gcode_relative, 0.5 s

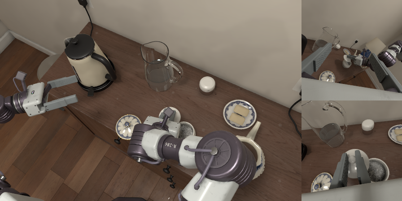R 568 -2 135, 78 20 -59, 25 -97 0, 18. L 428 250 317, 74 -67 -7, -58 -69 44, 104. Camera 275 -231 997, 31 33 -89, 52 -84 -13

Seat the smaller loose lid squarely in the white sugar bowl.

T1 G91 G1 X-4.8 Y0.3 Z-4.6 A-0.2 B0.0 C1.7 S0.0
T2 G91 G1 X0.4 Y0.1 Z-0.1
